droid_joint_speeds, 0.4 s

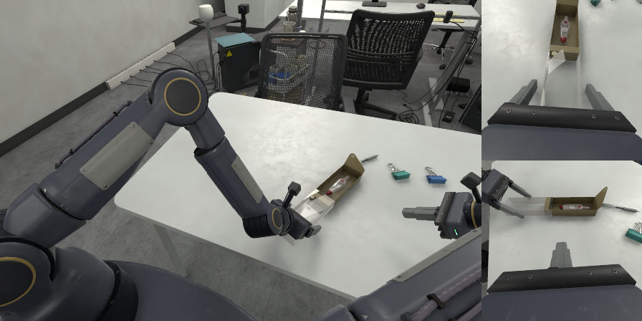R joints 38 61 -8 53 38 78 51, 553 -411 93, 24 73 -64, 95 -31 0, 0. L joints -27 79 13 97 36 -45 134, 491 -157 25, 66 -32 -68, -43 -90 0, 97. Torso joints 530. Camera 46 -187 659, 65 32 -69, 39 -92 -5

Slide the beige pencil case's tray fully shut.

[0.00, 0.00, 0.00, 0.00, 0.00, 0.00, 0.00, 1.00, -0.03, -0.01, -0.04, 0.00, 0.01, 0.03, 0.04, 0.26, 0.000]
